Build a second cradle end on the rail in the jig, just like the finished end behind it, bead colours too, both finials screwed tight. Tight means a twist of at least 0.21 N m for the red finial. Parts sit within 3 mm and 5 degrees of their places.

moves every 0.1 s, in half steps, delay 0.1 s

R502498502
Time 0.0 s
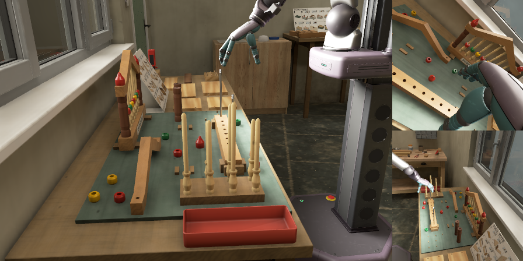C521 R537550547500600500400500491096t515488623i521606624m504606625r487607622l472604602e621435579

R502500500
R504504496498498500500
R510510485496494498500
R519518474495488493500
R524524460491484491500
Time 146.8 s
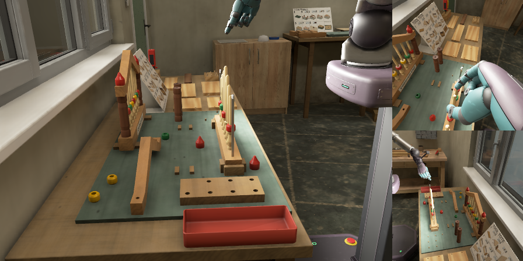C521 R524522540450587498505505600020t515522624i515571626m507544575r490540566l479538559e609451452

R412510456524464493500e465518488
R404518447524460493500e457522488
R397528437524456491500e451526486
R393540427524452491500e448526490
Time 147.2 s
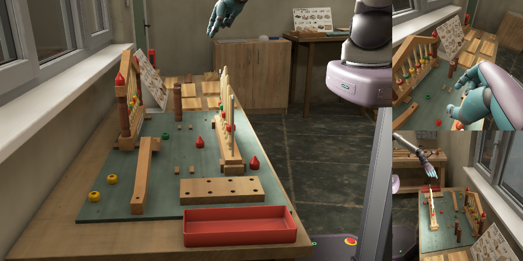C521 R509523532454589501484491598020t515522624i515571626m507544575r490540566l479538559e603454450

R392554419525450489500e444528493
R392568411525448489500e440532497
R392582401523446489500e434534501
R397598393520446491500e430534505
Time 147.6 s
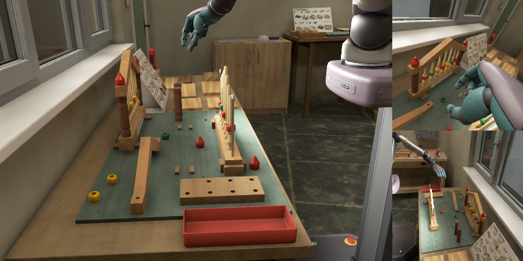C521 R490532518460592502455479587020t515522624i515571626m507544575r490540566l479538559e593459448

R403610387516446491500e427536511
R413622382512448493500e423538516
R422628378508450494500e423542522
R434632377504452496500e421542530
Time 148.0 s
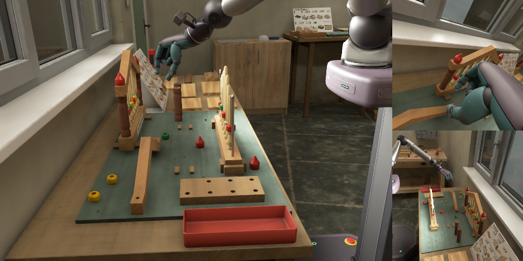C521 R473551499466594500429474566020t515522624i515571626m507544575r490540566l479538559e580466449

R442630377500456498500e420544536
R452624378496462500500e422544544
R459614382492468504500e422548548
R465602388490474506500e423548556
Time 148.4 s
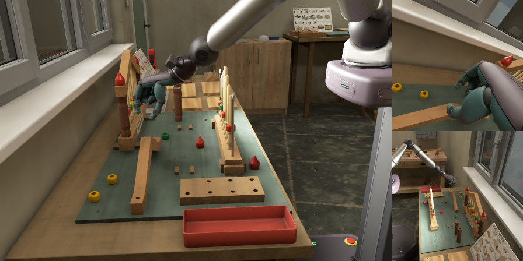C521 R462574477469595494414475544020t515522624i515571626m507544575r490540566l479538559e567474454

R467588396488480507500e427548561
R468572406486486507500e431548567
R468556418484494509500e435550569
R467540432484500509500e441548571
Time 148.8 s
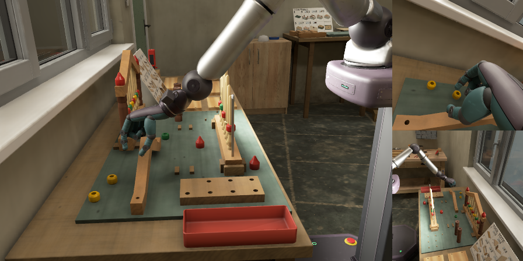C521 R456591458468593484409475534020t515522624i515571626m507544575r490540566l479538559e555483463

R464524448484506509500e447548572
R462512464484512509500e453548572
R461504480484516507500e459548570
R460496494484518505500e465544566
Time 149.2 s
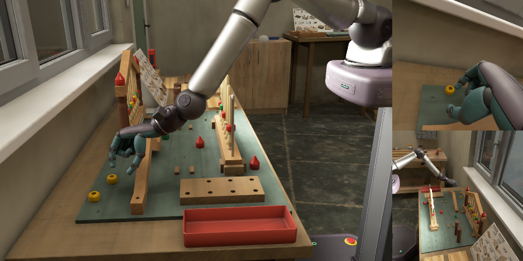C521 R449596447463590476412473538020t515522624i515571626m507544575r490540566l479538559e545491474

R462492506486520503500e471542563
R463486516486522503500e475540559
R465488526488522501500e477542555
R466486532490522500500e484536551
